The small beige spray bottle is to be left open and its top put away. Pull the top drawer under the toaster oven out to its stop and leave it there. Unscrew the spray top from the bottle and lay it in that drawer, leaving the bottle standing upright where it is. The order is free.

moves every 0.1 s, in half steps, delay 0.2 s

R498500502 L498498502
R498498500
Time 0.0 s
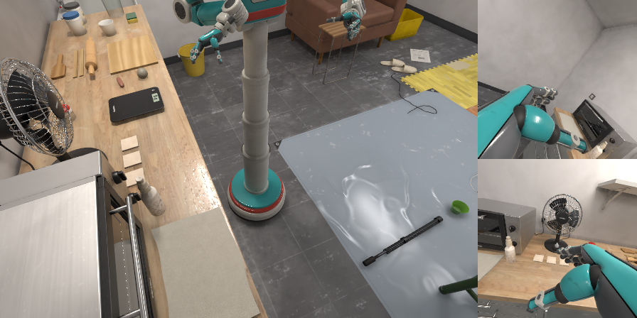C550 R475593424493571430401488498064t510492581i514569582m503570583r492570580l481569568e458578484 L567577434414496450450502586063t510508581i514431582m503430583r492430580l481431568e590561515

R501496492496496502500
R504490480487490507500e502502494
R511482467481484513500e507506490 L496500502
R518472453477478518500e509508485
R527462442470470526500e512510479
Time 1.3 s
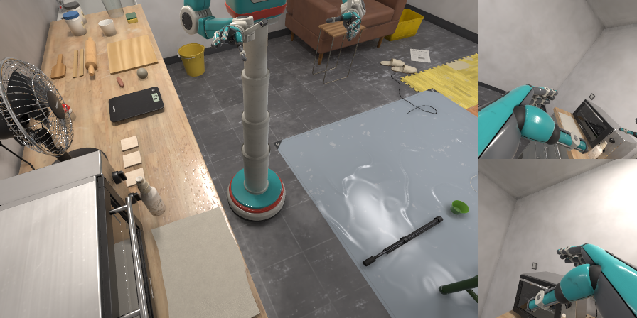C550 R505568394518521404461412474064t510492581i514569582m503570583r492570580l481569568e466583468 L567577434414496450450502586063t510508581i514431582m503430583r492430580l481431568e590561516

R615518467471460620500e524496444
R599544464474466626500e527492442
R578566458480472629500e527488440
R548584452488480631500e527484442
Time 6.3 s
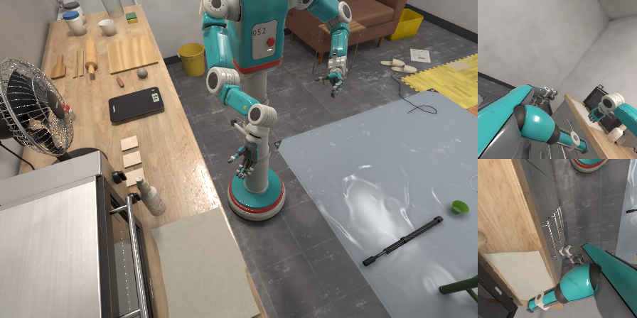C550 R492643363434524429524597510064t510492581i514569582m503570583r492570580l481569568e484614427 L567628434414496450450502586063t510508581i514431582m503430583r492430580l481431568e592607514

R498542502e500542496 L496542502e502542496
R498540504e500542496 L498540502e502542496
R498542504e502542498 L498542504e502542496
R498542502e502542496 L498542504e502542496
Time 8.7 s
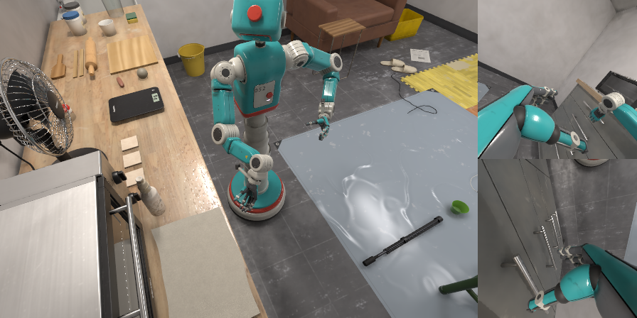C550 R492691363434524429524597510064t510492581i514569582m503570583r492570580l481569568e480668425 L567677434414496450450502586063t510508581i514431582m503430583r492430580l481431568e595655512

L498500502
hold
hold
R479506484t500505501i500496501m500494500r500494500l500496502
R462512467t500512501i500488501m500488500r500488500l500491504
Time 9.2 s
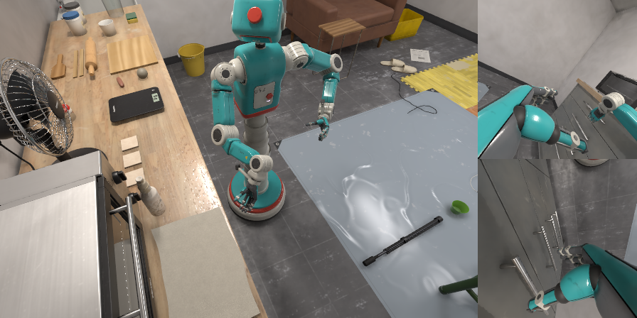C550 R492692363434524429524597510064t510492581i514569582m503570583r492570580l481569568e480668424 L567677434414496450450502586063t510508581i514431582m503430583r492430580l481431568e596655512

R453516456t500512500i500488500m500488500r500488500
R453516456t500506501i500498500m500499500r500496500l500496502
R457512463t501522498i500490500m500495500r500497500l500496501
R464510469t500507500i500496500m500498500
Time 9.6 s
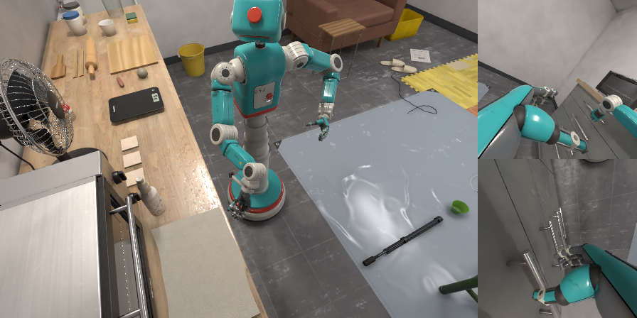C550 R482695353434523429524597510046t510504583i514560583m503560583r492559580l481561571e480664421 L567677434414496450450502586063t510508581i514431582m503430583r492430580l481431568e596655512

R479506484t502524494i500485498m500491499
Rt500490500i500503500m500499500
R498498504498500500500i500505500
hold
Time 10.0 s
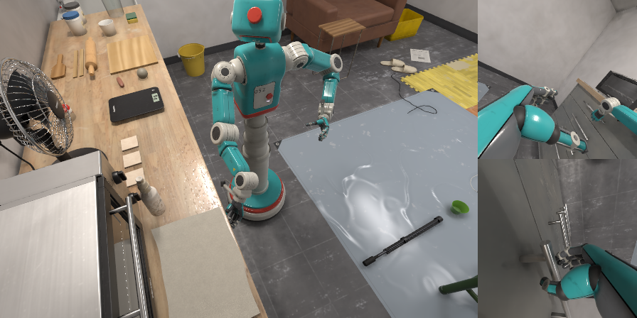C550 R479696349434523429524597510026t511517582i514551583m503554583r492557580l481557572e481661419 L567677434414496450450502586063t510508581i514431582m503430583r492430580l481431568e596655512

Rt499493500
Rt500504500i500496500m500495500r500495500l500496500
Rt500504500l500494500
Rm500495500r500495500
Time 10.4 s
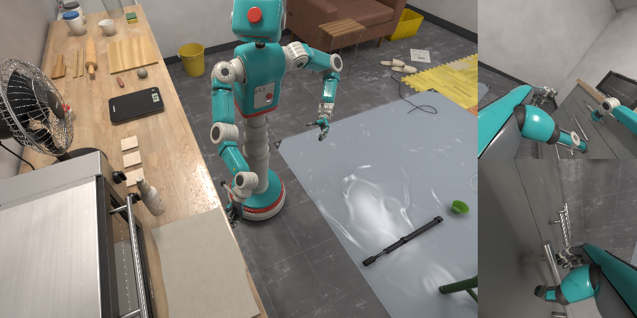C550 R479696349434523429524597509037t510508582i514554583m503554583r492555580l481555572e480661419 L567677434414496450450502586063t510508581i514431582m503430583r492430580l481431568e596655512

Rt500505500i500495500m500495500r500495500l500495500
Ri500494500m500495500r500495500l500494500
Ri500494500m500495500r500495500
Rt500505500i500494500m500495500r500495500l500495500
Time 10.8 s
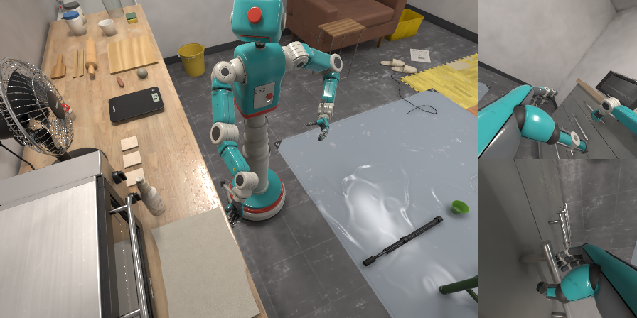C550 R479696349434523429524597509025t510513583i514548583m503548583r492549580l481548572e480661419 L567677434414496450450502586063t510508581i514431582m503430583r492430580l481431568e596655512

Rt500505500i500494500m500495500r500495500l500495500
Rt500506500i500494500m500495500r500495500l500495500
Rt500506500i500493500m500494500r500495500l501495500
Rt500506500i500493500m500494500r500495500l501495500
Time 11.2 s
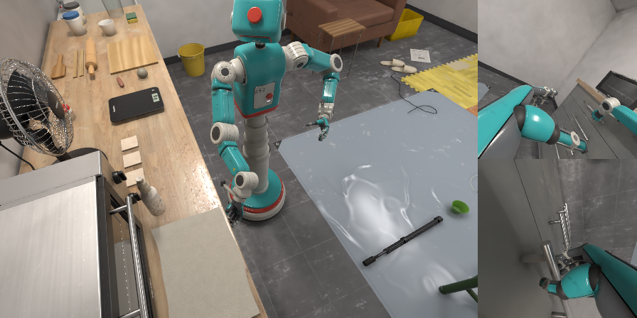C550 R479696349434523429524597509013t510518583i514541583m503542583r492543580l481542572e480661419 L567677434414496450450502586063t510508581i514431582m503430583r492430580l481431568e596655512

Rt500506500i500493500m500494500r500495500l500495500
Rt500506499i500494499m500494499r500494500l500495500
Rt499506500i500497499m500499499r500499499l500495500
Rt501518492i499488495m500495497r500496498l501494500
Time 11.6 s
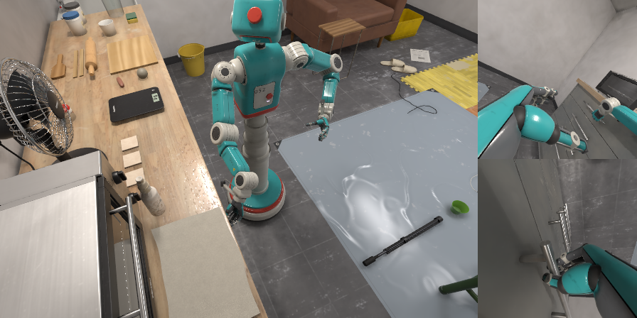C550 R479697349434523429524597509004t510523583i514536584m503537584r491539581l482536572e480661419 L567677434414496450450502586063t510508581i514431582m503430583r492430580l481431568e596655512

Rt505533478i498479488m501491494r501494497
Rt508540462i497472481m501486492r501493497
Rt508538465r501493497
Rt507536467i497477484r501492496l500499500
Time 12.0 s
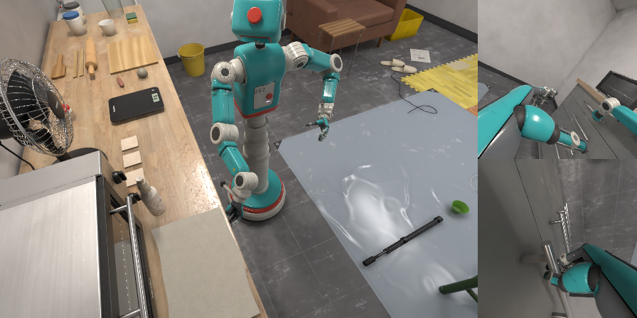C550 R478696349434523429524597509000t511528581i514532582m503534582r492539580l482531572e480661419 L567677433414496450450502586063t510508581i514431582m503430583r492430580l481431568e596655512

Rt507535468r501491496
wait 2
R508498507
R531498516
R560496527i497478485m500490494l501499499
R589496539l500500499
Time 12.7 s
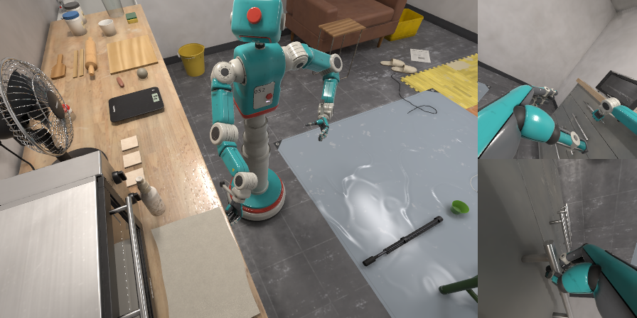C550 R479696349434523429524597509000t510527581i514532582m503534582r491539580l482531572e481661419 L567677434414496450450502586063t510508581i514431582m503430583r492430580l481431568e596655512

R607496546
R611496547
R609496547
R603496544
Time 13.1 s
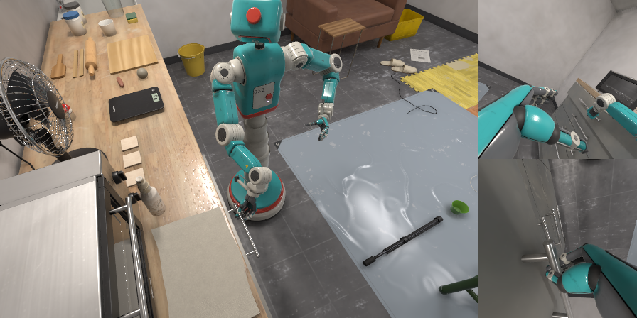C550 R499696357434523429524597509000t511528581i514532582m504533582r491539580l482531572e490663421 L567677434414496450450502586063t510508581i514431582m503430583r492430580l481431568e596655512

R599496542l502499500
R583496537
R562496529e560454505
R533496517
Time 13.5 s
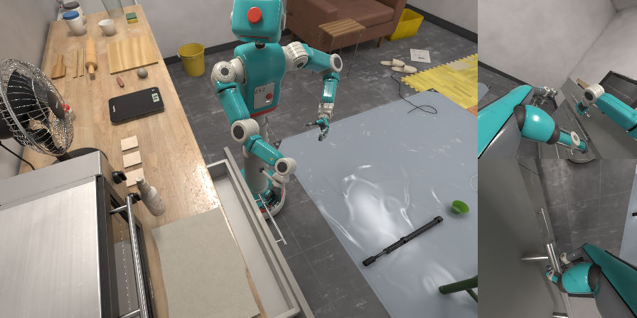C550 R517696364434523429524597509000t511528581i514532582m504533582r491539580l482531572e505659424 L567677434414496450450502586063t510508581i514431582m503430583r492430580l481431568e596655512

hold
R496496504500502498500t507534469r502490496l503499499
hold
hold
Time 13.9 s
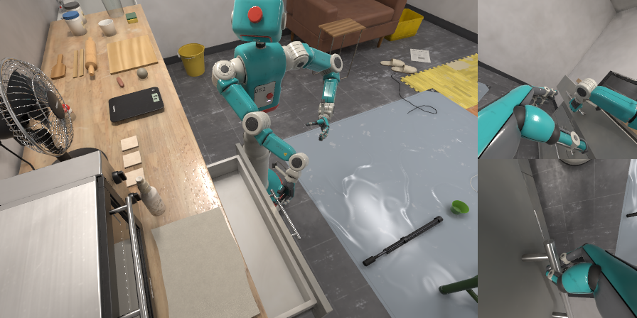C550 R524696367434523428524597510000t511528581i514533582m504533582r492539580l482531572e510654424 L567677434414496450450502586063t510508581i514431582m503430583r492430580l481431568e596655512

Rt502523486i498486493m499495497r500495498l502499500
R494496504t500502500i500498500m500499500r499499500l501500500
Rt500498500i500502500m500502500r499502500l500502500
Rt500496500i500502499m501504500r500504500l500504500
Rt500491500i500508499m501509500r500506499l500510501
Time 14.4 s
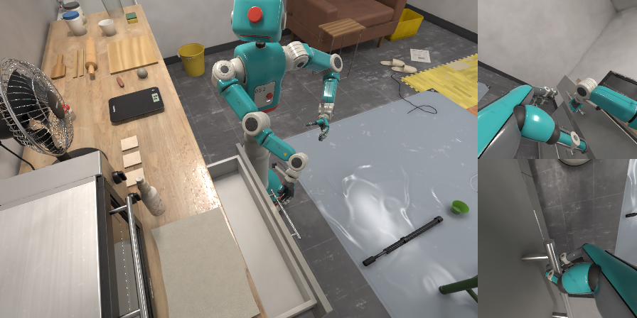C550 R524696367434523429524597510000t511526582i515537584m504535583r492540581l482531572e509655424 L567677434414496450450502586063t510508581i514431582m503430583r492430580l481431568e596655512

Rt499477500i501522497m501521500r500520500l501519502
Rt499477500i499527498m499521500r500519500l500523500
Rt499483500i499518499m498518500r500513500l500520498
Ri499507500m498509500r500505499l501511498
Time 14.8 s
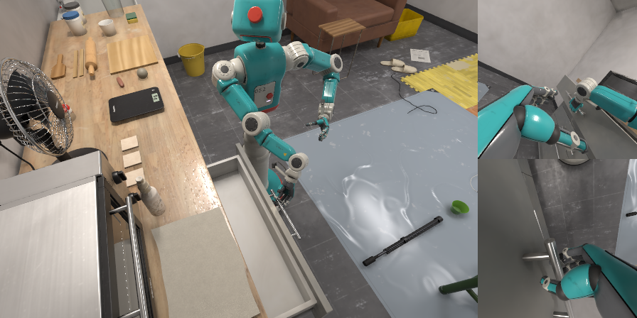C550 R524696366434523429524597509042t510505582i515559582m505555583r492559581l482553573e509654424 L567677434414496450450502586063t510508581i514431582m503430583r492430580l481431568e596655512

Rr500501500l500505499
Ri500499501l500503499
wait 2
R494498504
R501492512
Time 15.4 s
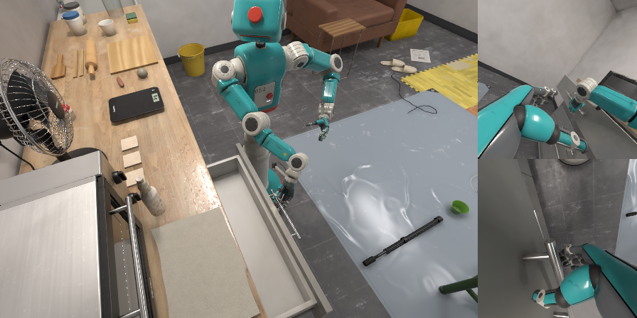C550 R524696366434523429524597509051t510501582i514561583m503561583r492561580l482562571e509654424 L567677434414496450450502586063t510508581i514431582m503430583r492430580l481431568e596655512

R522480532e492508501
R531468543496496506500e494506500
R526454532489488515500e494498496
R515446517482482523500e493492489
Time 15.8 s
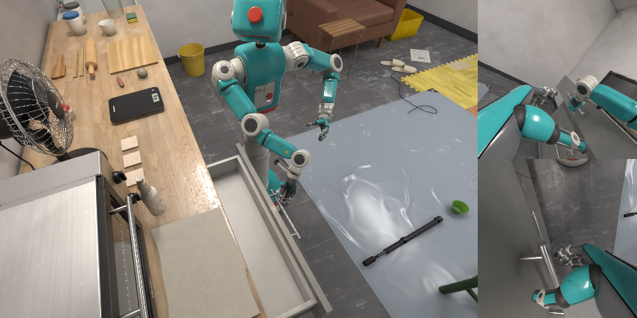C550 R528693371434521428522597508051t510501582i514561583m503561583r492561580l482562571e508656424 L567677434414496450450502586063t510508581i514431582m503430583r492430580l481431568e596655512

R506444504480480527500e489486487
R500444500480480527500e489488485
R498444498480480527500e489490487
R496444496480478529500
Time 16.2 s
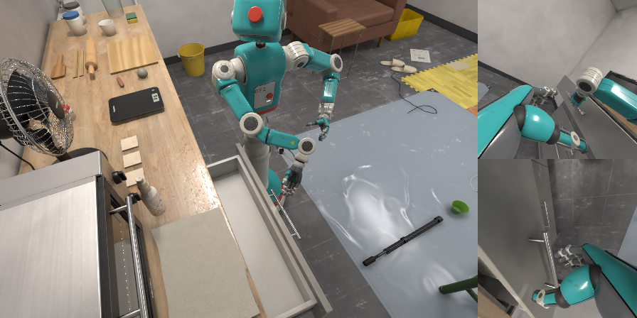C550 R531680372445497417502600495051t510501582i514561583m503561583r492561580l482562571e505654421 L567677434414496450450502586063t510508581i514431582m503430583r492430580l481431568e596655512

R492440493480478529500
R485436493480480527500
R477432488480480527500
R473432486480480527500
